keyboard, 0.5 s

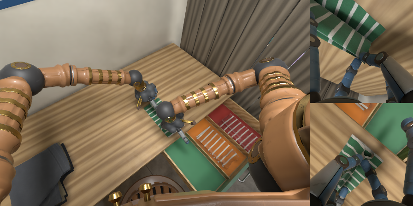R 122 825 376, 27 94 20, -83 33 -45, 0, tips 0 -9 180, 115 0 177, 1 10 179, -115 0 177. L -23 827 564, 28 94 21, -83 34 -45, 1, tips 0 7 178, 127 0 173, 0 -13 179, -115 0 177. Base. Head -15 57. Camera 1739, 0 84 54, 100 0 0

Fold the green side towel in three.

R> a2 f3 s2 i1 L> a2 f3 s3 x1
